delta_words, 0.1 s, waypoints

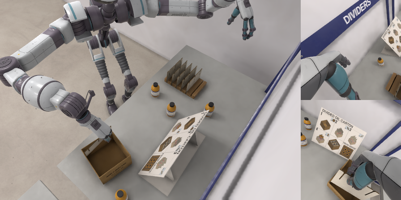R -225 984 480, -9 98 18, 78 18 -60, 0, tips 22 47 153, 34 67 155, 10 66 154. L 492 773 1023, 0 100 0, -46 0 89, 119, tips 21 13 152, 30 -130 154, 6 -130 154. Base. Camera 1213, 1 82 57, 100 -1 0

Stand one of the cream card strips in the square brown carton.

R right 2 down 25 near 1 tipaway 0 open 1t502512496i499495498m499494497 L left 1 away 1 B500500500
